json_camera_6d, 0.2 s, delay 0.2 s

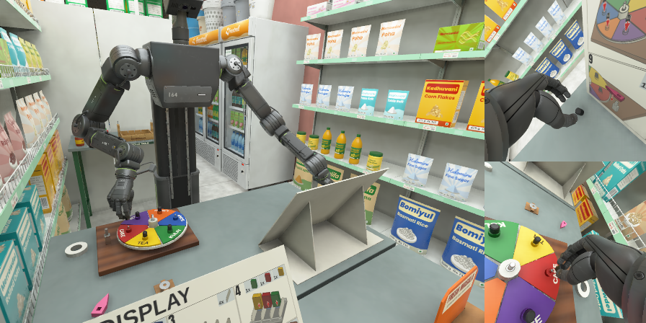R -375 173 803, -3 95 32, 1 32 -95, 7, tips 12 29 104, 20 48 105, 5 49 105, -8 35 50, -18 34 45. L 379 174 1057, -4 95 32, -94 8 -34, 32, tips 12 -17 104, 20 -62 105, 6 -61 105, -8 -34 55, -18 -32 50. Base. Camera 540, 3 -95 -32
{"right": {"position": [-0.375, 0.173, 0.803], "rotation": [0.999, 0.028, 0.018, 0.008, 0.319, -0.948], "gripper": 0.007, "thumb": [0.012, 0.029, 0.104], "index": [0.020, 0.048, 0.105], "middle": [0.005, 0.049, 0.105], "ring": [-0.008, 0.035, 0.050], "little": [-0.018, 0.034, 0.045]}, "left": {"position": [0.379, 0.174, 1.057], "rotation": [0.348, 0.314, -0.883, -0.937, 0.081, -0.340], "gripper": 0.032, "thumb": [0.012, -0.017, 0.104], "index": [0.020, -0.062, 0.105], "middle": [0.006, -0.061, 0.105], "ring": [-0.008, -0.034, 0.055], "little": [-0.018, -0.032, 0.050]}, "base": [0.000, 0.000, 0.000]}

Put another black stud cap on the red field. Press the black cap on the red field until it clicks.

{"right": {"position": [-0.376, 0.174, 0.802], "rotation": [0.999, 0.026, 0.018, 0.008, 0.320, -0.947], "gripper": 0.000, "thumb": [0.012, 0.034, 0.102], "index": [0.020, 0.045, 0.105], "middle": [0.005, 0.045, 0.104], "ring": [-0.008, 0.035, 0.050], "little": [-0.018, 0.034, 0.045]}, "left": {"position": [0.379, 0.174, 1.057], "rotation": [0.348, 0.314, -0.884, -0.937, 0.081, -0.340], "gripper": 0.032, "thumb": [0.012, -0.017, 0.104], "index": [0.020, -0.062, 0.105], "middle": [0.006, -0.062, 0.105], "ring": [-0.008, -0.034, 0.055], "little": [-0.018, -0.033, 0.049]}, "base": [0.000, 0.000, 0.000]}
